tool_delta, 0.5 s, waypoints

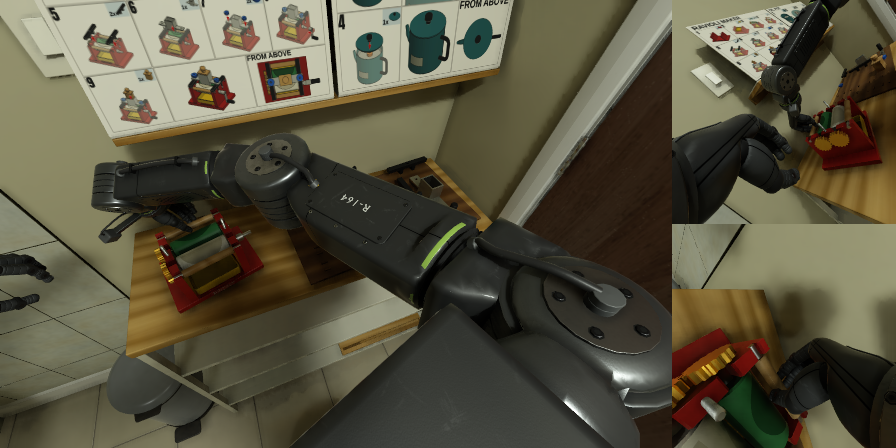R -336 505 420, 42 91 6, -60 22 77, 10, tips 13 27 104, 17 50 105, 3 50 105, -10 44 102, -23 45 92. L -460 408 215, 16 89 42, -33 46 -83, 20, tips 12 -23 104, 18 -56 105, 3 -55 105, -10 -56 102, -23 -58 92. Base. Head -38 50. Camera 607, 0 76 65, 100 0 0

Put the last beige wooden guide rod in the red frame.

R500501501500500500504t500499500i500501500m500502500r500502500l500503500 L500500500500500500501t500500500i500500500m500500500r500499500l500499500 B500500500 E500500
